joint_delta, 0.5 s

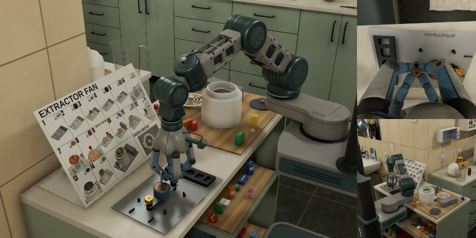R joints 13 -84 44 73 0 63 28, 379 412 58, 0 0 -100, 73 68 0, 18, tips 0 -18 157, 19 0 157, 0 19 157, -19 0 157. Torso joints 521. Base. Camera -176 1286 797, 46 -75 -47, -86 -51 -1

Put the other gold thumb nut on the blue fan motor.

R501500504502499494500486t500509496i483500492m499482491r517500491 B500500500
